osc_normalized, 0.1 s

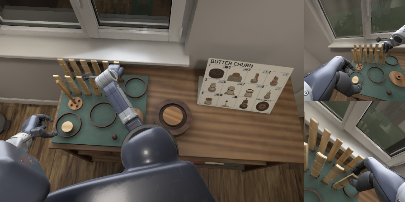R 573 -252 202, 0 0 -100, 86 -52 0, 5, tips 15 37 124, 24 56 125, 7 57 125, -10 40 59, -21 40 54. L 399 61 366, 0 -42 -91, -100 0 0, 29, tips 15 -16 124, 15 -77 126, 6 -43 74, -10 -40 66, -21 -39 59. Base. Camera 9 -177 1195, 34 -18 -92, -46 -89 0

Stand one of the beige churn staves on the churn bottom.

[-0.001, -0.002, 0.035, 0.000, 0.000, 0.000, 1.00, 0.000, 0.000, 0.000, 0.000, 0.000, 0.000, 0.000, 0.000, 0.000, 0.000, 0.000, 0.000, 0.000, 0.000, 0.000, 0.000, 0.000, 0.000, 0.000, 0.000, 0.000, 0.39, 0.000, 0.000, 0.000, 0.000, 0.000, 0.000, 0.000, 0.000, 0.000, 0.000, 0.000, 0.000, 0.000, 0.000, 0.000, 0.000, 0.000, 0.000]
